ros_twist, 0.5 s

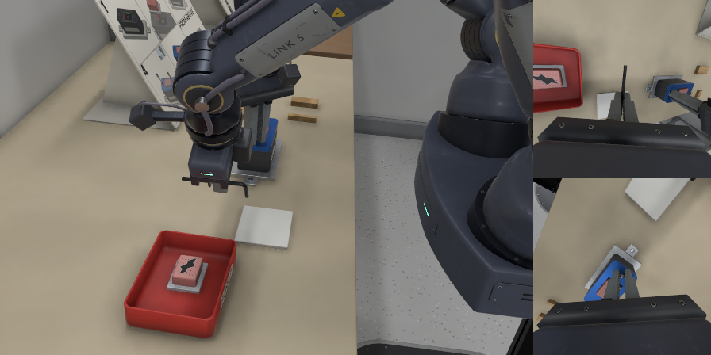R 463 -44 72, 1 0 -100, 75 66 1, 9. L 490 131 89, 0 -42 -91, -1 -91 42, 4. Base. Camera 376 770 521, 6 -84 -54, -99 -12 6

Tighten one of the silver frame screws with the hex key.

right_twist: {linear: {x: -0.001, y: 0.000, z: 0.002}, angular: {x: 0.00, y: 0.00, z: -2.07}}
right_gripper: {position: 0.007}
left_twist: {linear: {x: 0.000, y: 0.000, z: 0.000}, angular: {x: 0.00, y: 0.00, z: 0.00}}
left_gripper: {position: 0.000}
cmd_vel: {linear: {x: 0.000, y: 0.000}, angular: {z: 0.000}}
